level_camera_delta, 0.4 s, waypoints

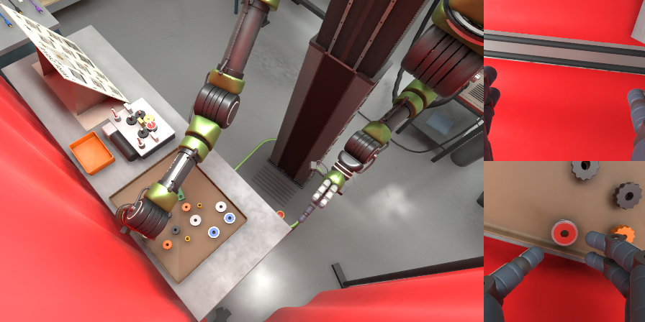R -237 937 209, 1 100 -1, 92 -2 -39, 41, tips 0 -30 145, 12 29 147, -12 28 147. L 240 786 234, -66 -7 -75, -5 100 -5, 126, tips 0 75 145, 12 -74 147, -12 -74 147. Base. Camera 1857, 6 90 43, 100 -7 0

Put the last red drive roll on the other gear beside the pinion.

R500551502500500500501t500500500i500501500m500499500 L500500500500500500500i500500500m500500500 B500500500
